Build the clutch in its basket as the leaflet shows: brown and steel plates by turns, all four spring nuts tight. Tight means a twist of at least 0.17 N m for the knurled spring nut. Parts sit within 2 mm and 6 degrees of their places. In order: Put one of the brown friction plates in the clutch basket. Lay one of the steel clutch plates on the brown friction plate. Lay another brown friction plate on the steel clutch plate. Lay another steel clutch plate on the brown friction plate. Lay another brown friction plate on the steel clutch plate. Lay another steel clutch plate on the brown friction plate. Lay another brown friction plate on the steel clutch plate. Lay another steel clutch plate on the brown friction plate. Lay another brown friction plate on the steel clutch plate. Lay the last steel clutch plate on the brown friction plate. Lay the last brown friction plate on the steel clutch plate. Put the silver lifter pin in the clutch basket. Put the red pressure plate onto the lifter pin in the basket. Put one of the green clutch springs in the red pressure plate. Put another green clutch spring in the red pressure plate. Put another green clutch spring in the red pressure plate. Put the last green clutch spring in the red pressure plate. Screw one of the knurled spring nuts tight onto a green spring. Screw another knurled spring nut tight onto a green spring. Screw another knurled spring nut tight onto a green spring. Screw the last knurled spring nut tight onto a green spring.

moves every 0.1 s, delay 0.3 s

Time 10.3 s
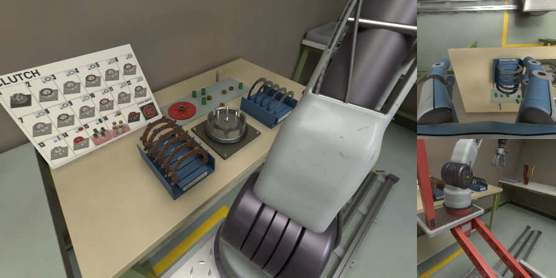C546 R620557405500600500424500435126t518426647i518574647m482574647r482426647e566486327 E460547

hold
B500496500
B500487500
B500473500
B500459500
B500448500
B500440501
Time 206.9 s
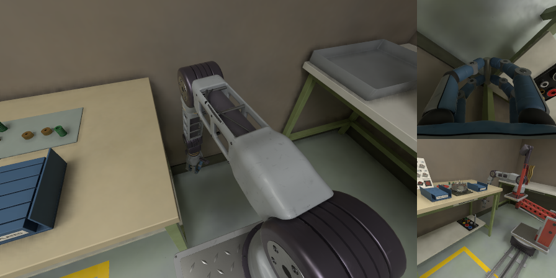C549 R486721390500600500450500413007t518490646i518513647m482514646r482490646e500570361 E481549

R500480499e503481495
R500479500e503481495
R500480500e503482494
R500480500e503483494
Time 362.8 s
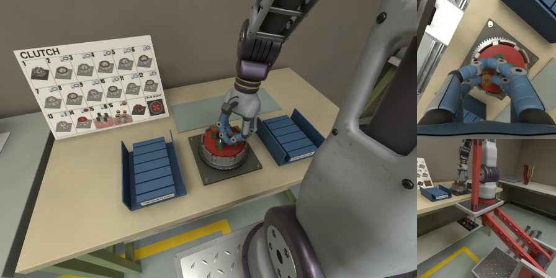C549 R522599340485597483425500566000t518498645i518506646m482516646r482484646e541468289 E481549

R502499507500559500500
R503499506500558500500
R504499505500554499500
R505498503501549499500
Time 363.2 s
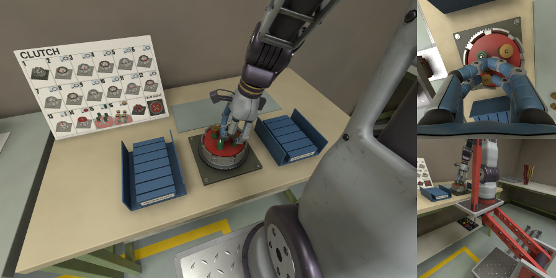C549 R521600343477597499498500600000t518498645i518506646m482516646r482483646e543467283 E481549

R505498503501545500500
R505499502501542500500
R505499501500539499500
R505499501500537499500
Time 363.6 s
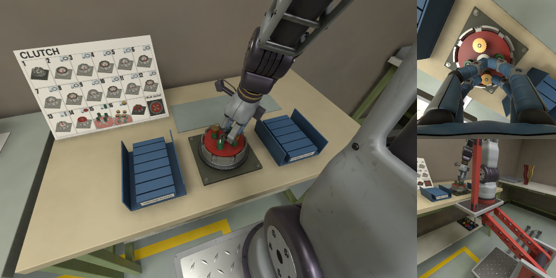C549 R522599346484597516570500571000t518498645i518506646m482516646r482483646e543466276 E481549

R505499500500536499500
R505499500500536500500
R505499499500535500500
R505499499500535500500
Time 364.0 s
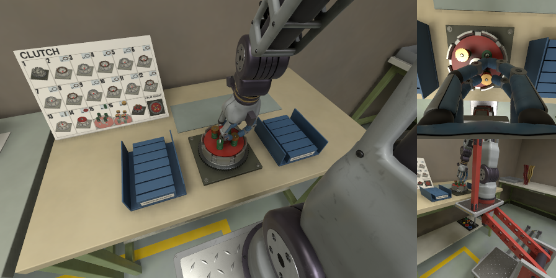C549 R524599347494597522597500525000t518498645i518506646m482516646r482483646e543466274 E481549

R505499498499535499500
R504498498499536499500
R504498497500531499500
R503499498500524500500
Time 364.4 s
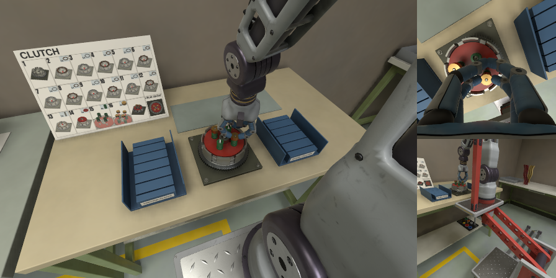C549 R526600348504597522598501482000t518498645i518506646m482516646r482483646e542466275 E481549

R502499498500515500500
hold
hold
R500500500500500500500
